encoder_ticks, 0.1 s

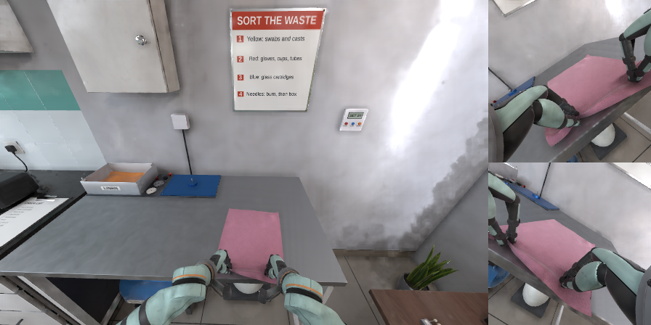R joints 7 17 -35 122 20 -87 78, 395 -67 16, 15 29 -95, 99 -7 13, 0, tips 10 37 105, 18 37 104, 2 40 104. L joints 15 27 -40 120 28 -81 79, 405 64 16, 11 -30 -95, -99 7 -14, 0, tips 12 -33 106, 19 -44 106, 3 -46 106. Torso joints 333. Base. Head 1 27. Camera 107 3 599, 87 2 -50, 2 -100 0
2131,2238,1649,3436,2278,1062,2930,0,10,37,105,18,37,104,2,40,104,2223,2353,1589,3417,2365,1129,2947,0,12,-33,106,19,-44,106,3,-46,106,333,0,0,2048,2064,2357

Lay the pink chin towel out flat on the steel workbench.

2126,2238,1647,3441,2276,1060,2931,0,14,55,97,16,29,99,4,35,102,2216,2353,1587,3424,2361,1125,2949,0,15,-57,97,16,-30,100,4,-39,102,333,0,0,2048,2065,2357
